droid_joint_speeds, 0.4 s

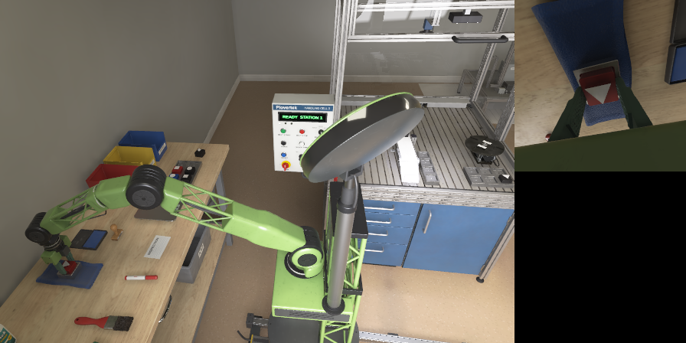R joints -11 51 64 0 65 12, 1043 190 146, 0 0 -100, -1 -100 0, 49. Torso joints 558. Base. Camera 64 953 1296, 14 -78 -62, -99 -13 -6

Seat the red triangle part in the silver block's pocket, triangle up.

[0.00, 0.00, 0.00, 0.00, 0.00, 0.00, 0.40, 0.000, 0.000, 0.000, 0.000]
